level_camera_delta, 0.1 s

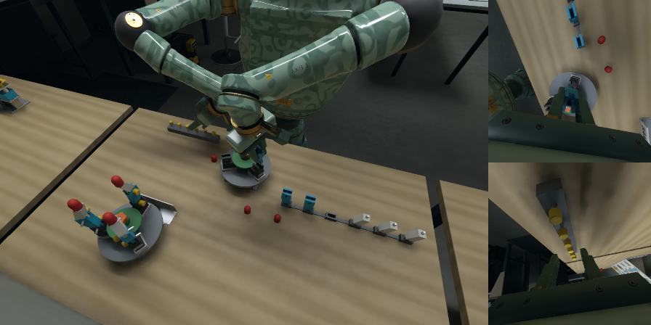R -187 546 618, -66 71 24, -34 0 -94, 41. L 30 450 384, 19 97 16, -75 25 -62, 20. Base. Camera 615, -1 79 62, 100 2 0

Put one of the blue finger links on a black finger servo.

R500501500 L497510502500499501482 B500500500
